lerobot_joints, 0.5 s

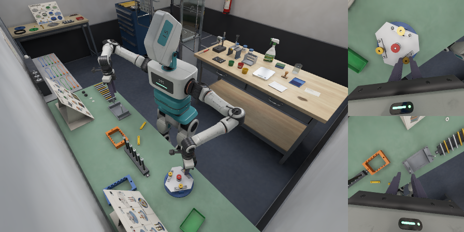R joints 139 65 -118 119 -65 96 101, 355 -295 1111, 0 0 -100, -77 -64 0, 37. L joints 114 76 -123 103 -87 79 164, 413 436 935, 0 0 -100, -64 -76 -1, 24. Torso joints 399. Base. Camera 863 730 1935, -53 -46 -71, -65 76 0
{"right_j1.pos": 139.1, "right_j2.pos": 65.1, "right_j3.pos": -117.6, "right_j4.pos": 119.5, "right_j5.pos": -64.5, "right_j6.pos": 96.0, "right_j7.pos": 101.3, "right_grip.pos": 29, "left_j1.pos": 114.1, "left_j2.pos": 76.5, "left_j3.pos": -123.5, "left_j4.pos": 102.7, "left_j5.pos": -87.0, "left_j6.pos": 79.0, "left_j7.pos": 164.2, "left_grip.pos": 19, "t1.pos": 398.9, "forward.pos": 0.0, "left.pos": 0.0, "turn_left.pos": 0.0}

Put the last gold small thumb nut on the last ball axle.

{"right_j1.pos": 139.1, "right_j2.pos": 65.0, "right_j3.pos": -117.6, "right_j4.pos": 119.4, "right_j5.pos": -64.5, "right_j6.pos": 96.0, "right_j7.pos": 101.4, "right_grip.pos": 29, "left_j1.pos": 111.0, "left_j2.pos": 76.8, "left_j3.pos": -120.3, "left_j4.pos": 102.2, "left_j5.pos": -87.5, "left_j6.pos": 79.2, "left_j7.pos": 117.4, "left_grip.pos": 0, "t1.pos": 398.8, "forward.pos": -0.1, "left.pos": 0.0, "turn_left.pos": 0.0}
